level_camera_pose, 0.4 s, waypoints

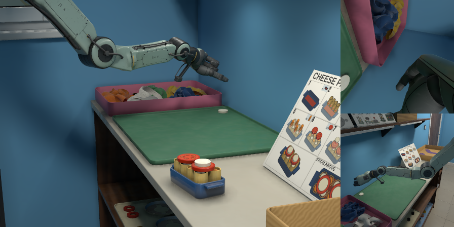R 193 355 2124, 86 50 12, -14 0 99, 33, tips 20 20 149, 20 92 150, 8 52 89, -13 49 80. Base. Camera 501, 0 23 97, 100 2 0
R548589781586550512486500599033t500500500i500500500m500500500r500500500 B500500500

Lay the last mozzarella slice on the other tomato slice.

R548614781586550512486500599033r500500499
